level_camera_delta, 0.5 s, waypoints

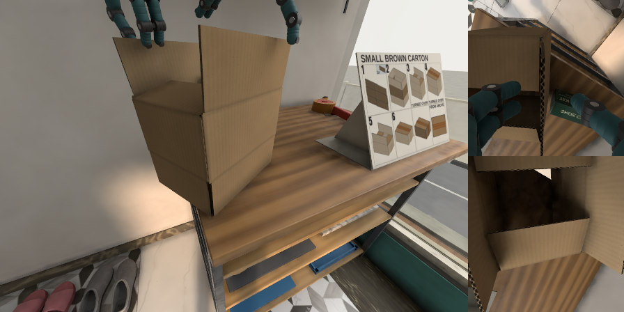R 13 -37 375, -20 97 16, -76 -26 60, 126, tips 0 -101 126, 12 102 130, -12 104 128. L -161 -25 346, 16 99 5, -77 10 63, 52, tips 0 35 145, 12 -34 147, -12 -34 147. Base. Head -3 32. Camera 258, 0 53 85, 100 0 0

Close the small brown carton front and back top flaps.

R500500500t500500500i500502497m500500500 L512557500500500500501t500500500i500500500m500500500 B500500500
